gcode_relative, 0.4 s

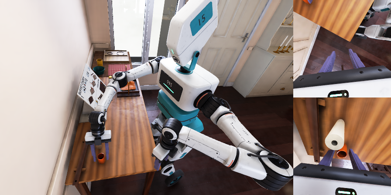R 584 61 36, 10 33 -94, -96 29 0, 58. L 340 280 178, 0 0 -100, -94 -33 0, 55. Base. Camera 601 499 837, -41 -65 -64, -88 47 9

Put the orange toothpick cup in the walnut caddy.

T1 G91 G1 X-0.5 Y0.6 Z-0.1 A0.0 B0.0 C0.0 S1.1
